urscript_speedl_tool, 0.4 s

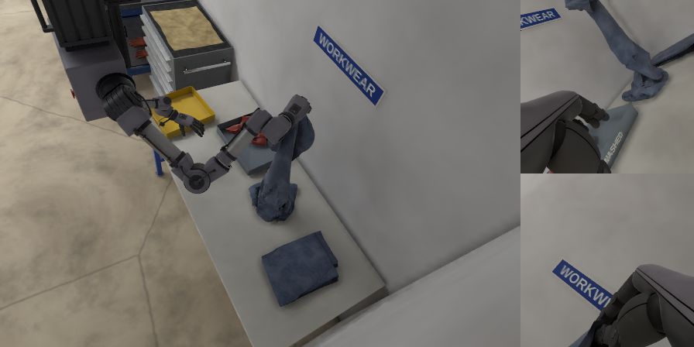R 290 861 936, 43 66 62, 37 -75 54, 0, tips 13 38 125, 21 49 125, 5 51 126, -11 47 122, -28 48 109. L -165 1442 1240, 41 91 -9, -88 42 20, 96, tips 15 12 123, 26 -105 124, 5 -106 125, -16 -106 122, -40 -102 103. Base. Camera 2415, 13 81 57, 99 -16 0

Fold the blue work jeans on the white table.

speedl(in_tool([0.068, -0.091, 0.089, 0.14, 0.06, -0.06]), a=5) # right
rq_move(254) # right
set_thumb([0.000, 0.000, 0.000]) # right
set_index([0.000, 0.000, 0.000]) # right
set_middle([0.000, 0.000, 0.000]) # right
set_ring([0.000, 0.000, 0.000]) # right
set_little([0.000, 0.000, 0.000]) # right
speedl(in_tool([0.000, 0.000, 0.000, 0.00, 0.00, 0.00]), a=5) # left
rq_move(0) # left
set_thumb([0.000, 0.000, 0.000]) # left
set_index([0.000, 0.000, 0.000]) # left
set_middle([0.000, 0.000, 0.000]) # left
set_ring([0.000, 0.000, 0.000]) # left
set_little([0.000, 0.000, 0.000]) # left
set_base([0.000, 0.000, 0.000])
